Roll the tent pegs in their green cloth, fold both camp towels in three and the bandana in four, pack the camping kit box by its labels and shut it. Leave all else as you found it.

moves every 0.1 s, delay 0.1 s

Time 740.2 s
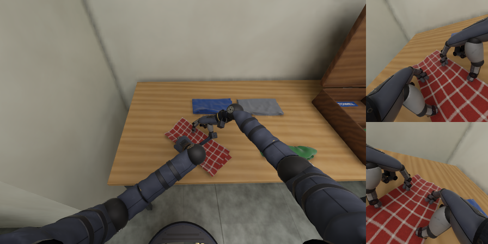C550 R522664365482596479417496555073t515503625i523591626m507591625r490540566l478539559e581607292 L505664344519596519561504421072t515496624i524410625m506410626r490460566l479461559e447629267 E500550

R500503499 L500503500
R500506500 L500506500
R499508500 L500508500
R500507500 L500507500
R500504500 L500504500
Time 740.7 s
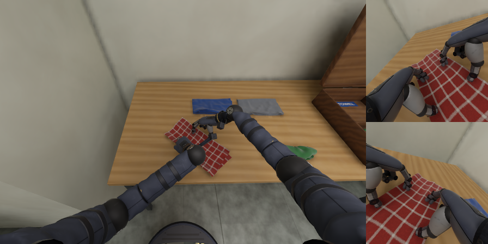C550 R522667365482596479417496555073t515503625i523591626m507591625r490540566l478539559e580608292 L505667344518596519561504421072t515496624i524410625m506410626r490460566l479461559e447629267 E500550

Rt500501500i500501500m500499500
Rt500506500i500499500m500497500r500500499l501500499 L500502500500500500500
Rt500511500i500496500m500494499r500500497l501500497
Rt500514500i500494500m500493499 Lt501501500
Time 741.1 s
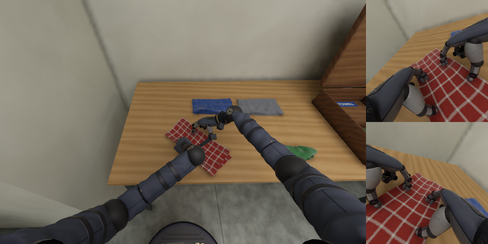C550 R522667366482596479417496555068t516506625i523589626m507588625r490540565l479539558e579608292 L505667345519596519561504421071t515496624i524410625m506410626r490460566l479461559e447629267 E500550

Ri500495500m500494500r500500497l500500497
Rt499507500i500496500r500500497
Ri500497499m500497500l500500498
Rt499502500i500497500r500500498 Lt500499500i500502500m500501499
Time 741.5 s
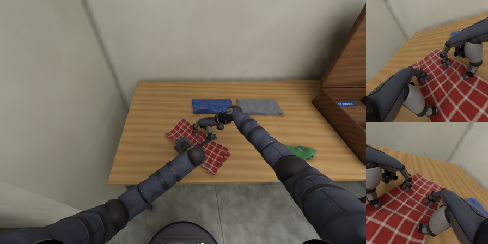C550 R522667366482596479417496555053t516514625i523583625m507582625r491540561l479539555e579608292 L505667345519596519561504421072t515497624i524410625m506410625r490460566l479461559e447629267 E500550

Rt499501500i500499500 Lt500495500i500506500m500505500
Rt499499499i500501500m500501500r500500502l500500502
Rt499496500i500502500m500503501r499500504l500500504 Lt500498500i500501500m500501500
Rt499495500m500503501l500499503 Lt500492500i499503500m500503500r500500499
Rm500503501r500500502l500499502 Lt500487500i499506500m500506499r500500497l500500498
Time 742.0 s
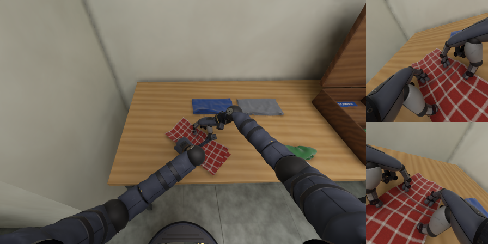C550 R522667366482596479417496555055t516513624i523583625m507582625r490540563l479539557e579608292 L506667345519596519561504421065t516494624i524414625m506413625r490460566l479461559e447629267 E500550

Rt499496500m499503500r500500502l500500502 Lt500483499i499508500m500508499l501500497
Rt499496500m499503500r500500502 Li500507500m500507499r500500497
Rt498496500 Li500506500m500506500r500500497l501499497
Rm500502500 Lt499498500r500500497
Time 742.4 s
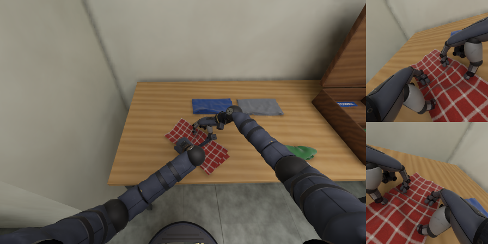C550 R522667366482596480417496555059t516510625i523584626m506585625r490540566l478539559e579608292 L505667345519596519561504421041t516478624i523423625m507421624r490460563l479461556e447629267 E500550

Li500503500m500504501r500500497l500500498
Lt499501501r500499498l500499499
Lr500498499
Rm500500501 Li500501500r500499501l500500501
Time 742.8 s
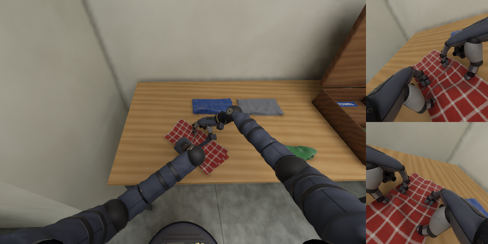C550 R522667366482596479417496555061t515509625i523584626m506586625r490540566l478539559e579608292 L505667345519596519561504421037t516478624i523427625m507424625r490459560l479459554e447629267 E500550

Rt499503500i500495500m500495500 Lt499502500
Rt500504500 Lt499504500i500498500m499500500r500500502l500500502
Rm500495500 Lt499506500i501495500m500498500r500499503l500500503
Rm500496500 Lt500506500i501495500m500497500r500499504l500500503
Rt500504500 Lt500505500r500500502
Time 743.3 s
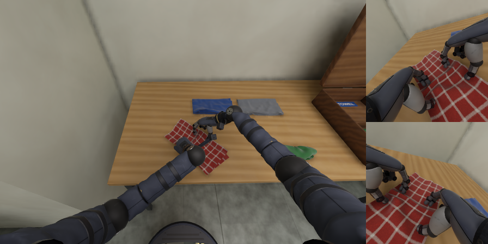C550 R522667366482596479417496555055t515511625i523579626m506581625r490540566l478539559e579608292 L505667345519596519561504421042t515481624i524424625m506424625r490459563l478460557e447629267 E500550

Rt500501500m500499500 Lt499505500m500498500r500500502l500500501
Rt500506499i500496499m500497499r500500499l501500499 Lr500501501
Rt500512499i500493499m500494499r500500497l501500497 Lm499498500l500501501
Rt500515498i500492499m500493499 Lr500501501
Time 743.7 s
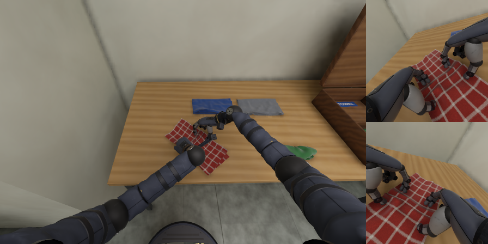C550 R522667366482596480417496555045t516516624i523575625m506578624r490540565l479539558e579608292 L505667345519596519561504421047t515484624i524422625m506422625r490459565l478460559e447629267 E500550

Rt500512498i500493499m500493499r500500497l501500497 Lt499503501m500499501
Rt500505499i500496500m500495500r500500497 Lm500499501l501500501
Rt500500501l501501498
Rt499496501r500501497l500501498
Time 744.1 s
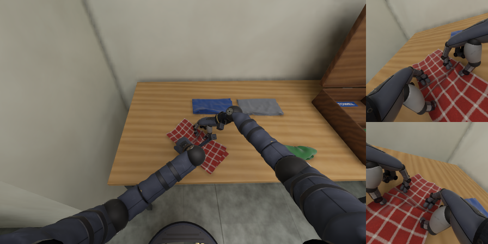C550 R522667366482596480417496555029t516526623i523569624m507571624r490540561l479539555e579608292 L505667345519596519561504421048t515485625i524422625m506421625r490460566l479461560e447629267 E500550

Rt499498501i500499501r500501499
Rt499498501m500499501r500501500
Rr500501501l500500501 Lm500500501
Ri500499500m500498501r500500502l500500502 Lm500500501
Lt499496500i500505500m500505500
Rt500498500i500502500m499500500r500500502l500499502 Lt500495499m500506499
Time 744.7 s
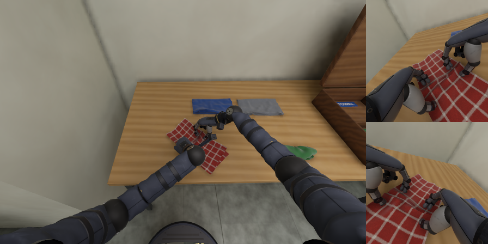C550 R522667366482596480417496555030t515524624i523567625m507570625r490541562l479540555e579608292 L505667345519596519561504421048t515486625i524423625m506422626r490460566l479461560e447629267 E500550

Rt500497500i501504500m500502500r500500504l501499503
Ri501505500 Lt500499500i499500500m500501500
Ri500503500m500503500l500500502 Lt500494500i499502500m500503500r500500499l500500499
Rt499497501m500503501 Lt500489498i499505499m500505499r500500497l500500497
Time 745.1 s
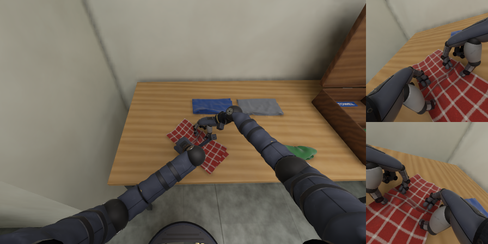C550 R522667366482596480417496555034t516523624i524572625m507571625r490541565l479539559e579608292 L505667345519596519561504421040t516481624i523427625m506426625r490460566l479461560e447629267 E500550

Rl500500501 Lt500485497i500508499m500508498
Lt500488497i500507499m500508498r500500497l501500497
Rt499497500m499501501 Lt500498500i500503500m500504500r500500497
Lt499505502i500499501m500500501l500500498
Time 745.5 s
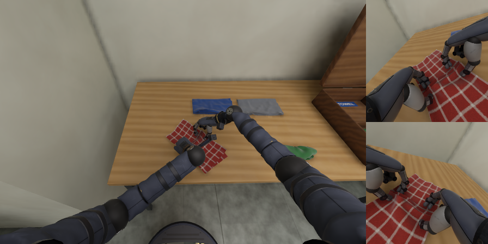C550 R522667366482596479417496555035t515522625i523572625m507573625r490541566l479539559e579608292 L505667345519596519561504421018t516467622i523435624m507433624r491460562l479461556e447629267 E500550

Li500499501m500500501r499500497l500500498
Lt500502501i500501500r499499498l500499499
Lm500501501r500499499
Lt500501500r500499501l500500501
Lr500500502
Rm500501500 Lr500500502l500501502
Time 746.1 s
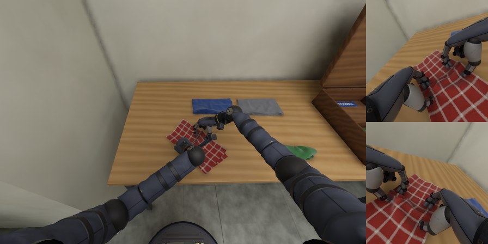C550 R522667366482596480417496555037t515520624i523572625m506572625r490541566l479539559e579608292 L505667345519596519561504421023t515473624i523435625m507433625r490459561l478460555e447629267 E500550

Rt500503500i500497500m500497500 Lr500500502
Rt500505500i500495500m500495500 Lt500495499i500502500m499503499
Rt500505500i500495500 Lt501490498i500505499m499505498r500499499l500499499
Rt500502500i500499500m500499500 Lt501488497i500505499m499506498r500500497l501499498
Rt500506499i500497499m500497499 Li500504499m500505499r500500497l501499498
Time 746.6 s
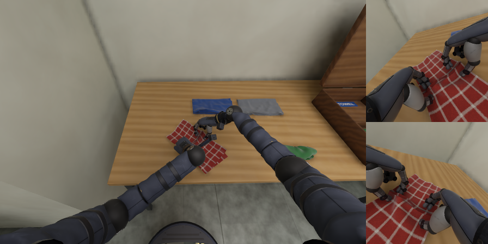C550 R522667366482596480417496555029t515525625i523567625m506569625r490541566l479539559e579608292 L505667345519596519561504421014t516466622i523439624m506436624r490459562l478460556e447629267 E500550

Rt501511498i500495499m500494499r500500497l500500498 Lt500499500i500501500m500502500r500500497l501499498
Rt501514496i499493498m499493498l501500497 Lt499503502m500500501r500499497l500499498
Rt501511497i499494499m499494498 Lt499504502i500499501
Rt500505499m500496499r499500497l501501497 Lt499504501r499499500
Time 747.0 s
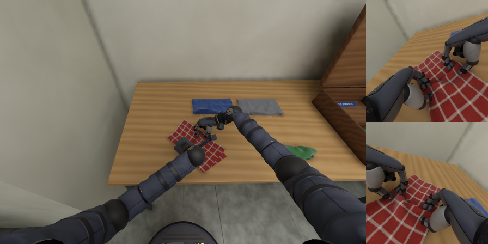C550 R522667365482596479417496555011t516536622i523562624m506563624r491541563l479539557e579608292 L505667345519596519561504421010t516464623i523440624m506439623r490458558l479459553e447629267 E500550

R500501500t499498501i500500501m500499501 Lm500500501r499500502l500501501
Rt499495502i501501501r500500497l500500498 Lt500502501r500501503l500501502
Rt499495502r500501497l500500498 Lt500502501r500501503l500501503
Rr500501498l500501499 Lm500499501r500501503
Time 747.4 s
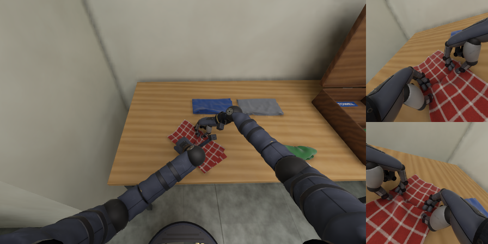C550 R522667366482596480417496555010t516536623i523561625m506561624r490541560l479540554e579608292 L505667345519596519561504421013t515468624i523439625m506439624r490459560l478460554e447629267 E500550

Rm500500501r500501501l500501500 Li500501500m500500501l501501502
Rt500504499i500497499m500498500l500500501 Lt500496499i500503500m500502500
Rt501509497i499495499m500496499r500501500 Lt501490497i499505499m500504499r500499499l501500499
Rt501510497i499495499m500495499r500501498l500501498 Lt501488496i499506498m500506498r500500497l501499498
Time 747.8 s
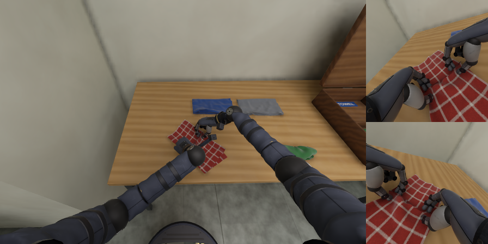C550 R522667366482596480417496555006t516538622i523558624m506559623r490542560l478540554e579608292 L505667345519596519561504421008t516465623i523442625m506440624r490459562l479461556e447629267 E500550

Lt501490497r500500497l501499498
Rt500504499i500497500r500501497 Li500504499r500499497l500500498
Rt500505499i500497499m500497500l500500499 Lr500499497l500500498
Rt500504499 Ll500500498
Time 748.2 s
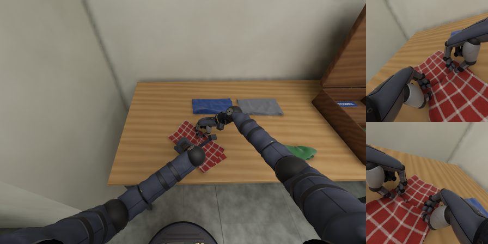C550 R522667366482596480417496555001t516541622i523556624m506557623r490543557l478541552e579608292 L505667345519596519561504421002t516461622i523444624m506443623r490459558l479460553e447629267 E500550

Rt500502500i500498499m500498500l500500499 Lt500495499r500499498l500499498
Rt499500500i500499500m500499500 Lt500497500i500502500m500502500
Rt499498501m500500501l501500500 Lt500499500i500501500m500501500l500499499
Rt499497501r500499502l501500502 Lm500501501l500499500
Rt500502500i499498500m500498500l501499502 Lt500495498i499504499m499503499r500500501
Rt501509497i499495499m499496499l500500501 Lt500491497i499505498m499505498r500499500
Rr499500499l500500499
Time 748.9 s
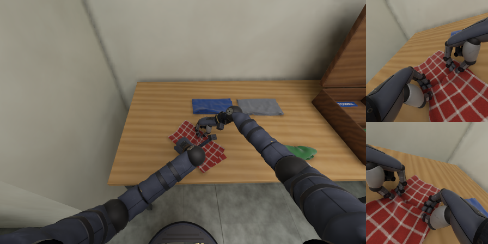C550 R522667366482596480417496555001t516540623i523555625m506556624r490542558l478541553e579608292 L505667345519596519561504421002t516461623i523445624m506444624r490457557l478458551e447629267 E500550

Rt501509497m499495499r499501498
Ri499495498l500501499
Rt501510497 Lr499500499
Ll500500499
R501500500 L500499500t501491497
R501497500i499494498m500495498 L500496500
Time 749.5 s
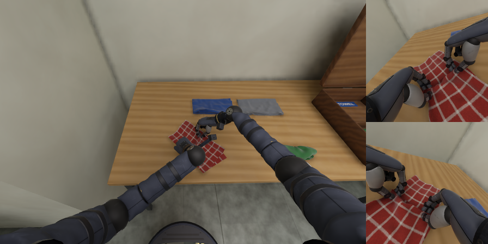C550 R522667366482596480417496555000t516540623i523555625m506556624r490543556l478542551e580608292 L505667345519596519561504421001t516461623i523445624m506444624r490457556l478458551e447629267 E500550

R500494500t501510496 L500493501m500504499
R499491500 L500491501
R500491500l500500499 L500491500i499505499
R500491500 L500492500
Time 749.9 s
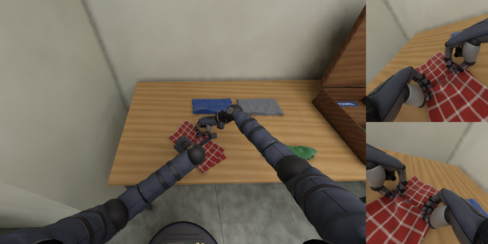C550 R522664365482596479417496555000t516540623i523555625m506555624r490543556l478542551e581608291 L505664344519596519561504421001t516460623i523445624m506445624r489457556l478458551e447629267 E500550

R500492500 L501492500t501491497m500504498
R499492500 L501492501i499505498
R499494500 L500495501t501490497
hold
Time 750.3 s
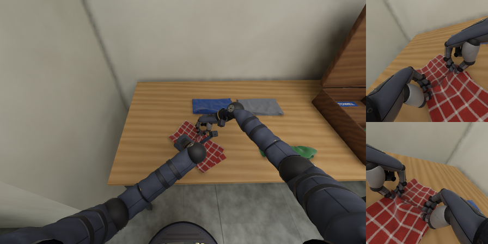C550 R522661365482596480417496555000t516540623i523555625m506555624r490543556l478542551e582607292 L506661345519596519561504421000t516461623i523445625m506445624r489457556l478458551e447629267 E500550

hold
R500491500 L500490500i499506498m500504499
R500481500e509493502 L500480499e499497506
R500476500 L500476499
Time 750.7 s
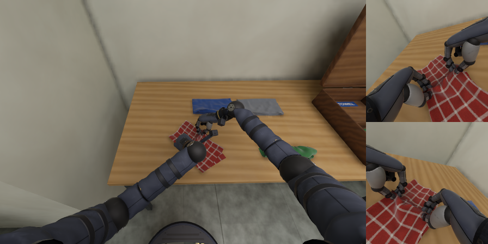C550 R522658365482596479417496555000t516540623i523555625m506555624r490543556l478542551e584605292 L506658345519596519561504421000t516460623i523445625m506445624r489457556l478458551e447628269 E500550

R500477499 L499477500m499505498
R500477500 L500478500t501489496i499506498
R501478500 L500478500
R500477500 L500476500e502495509
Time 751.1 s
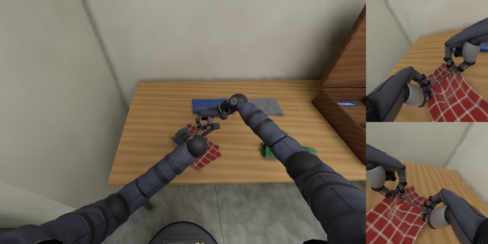C550 R522648365482596480417496555000t516540623i523555625m506555624r490543556l478542551e587603293 L505648344519596519561504421000t516461623i524445625m506446624r489457556l478458551e449627271 E500550

R500475500500500501500 L500475500501500501500e498492515
R500475500 L500476499e496490518
R500476500501500501500 L500476499501500501500e499491516
R500475500 L500476500e503492513
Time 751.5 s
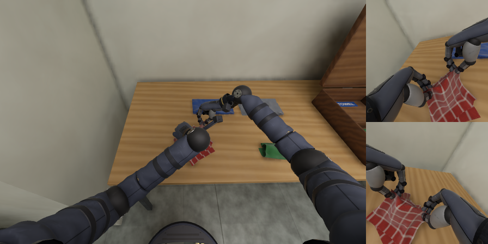C550 R522637365481596480417495555000t516540623i523555625m506555624r490543556l478542551e589600294 L505637344518596520561505421000t516461623i524446625m506446624r489457556l478458551e448623278 E500550

R500477499501501501500 L500477500500501501500e499491515
R499484497501506501500 L495484502501507501500e485491516
R498492495500512501500 L490491504501512501500e474494510
R497496493500514501500 L487495505501514501500
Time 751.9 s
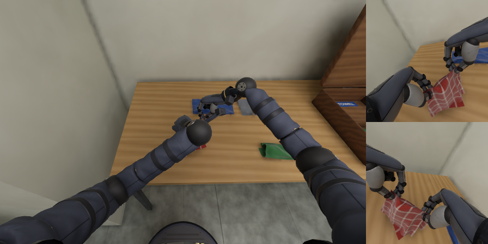C550 R522628365478596483421493560000t516540623i523555625m506555624r490543556l478542551e592599292 L504629345518596520555507417000t516461623i524446625m506446624r489457556l478458551e442620283 E500550

R497496493501515501500 L487496504501515501500
R497496493501515501500 L488496504501515500500
R497496493501515501500 L488495505501515500500
R497496493501514501500 L488495505501515501500e478498497
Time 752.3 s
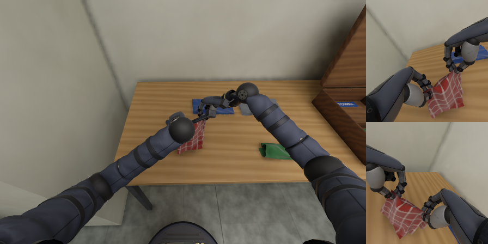C550 R520627362474596489436491577000t515540623i523555625m506555624r490543556l478542551e597602287 L499627347521596517535509407000t516461623i524446625m506446624r489457556l478458551e431619283 E500550

R497496493501514500500 L488496505501515501500e479498496
R496497492501514500500 L489498504501514500500
R495500490501514500500 L490499504501514500500
R494500490501514500500 L491500504501514500500
